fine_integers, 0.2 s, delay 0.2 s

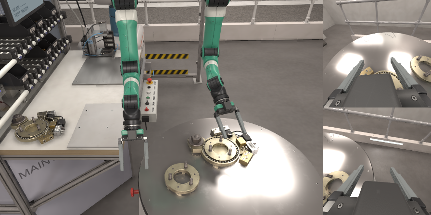R 513 -189 158, 71 0 -71, 0 -100 0, 80. L 370 232 160, 83 20 -52, 23 -97 0, 80. Base. Camera 1162 -115 907, -80 4 -59, 7 100 -2
51328,-18924,15799,-28993,-43,-12005,7964,36958,23226,15957,-26253,-3086,-14740,7980,0,0,0

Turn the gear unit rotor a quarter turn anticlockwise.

51334,-18908,15810,-28995,-41,-12014,7963,37031,23223,16548,-26080,-2977,-15042,7980,-7,-5,-2
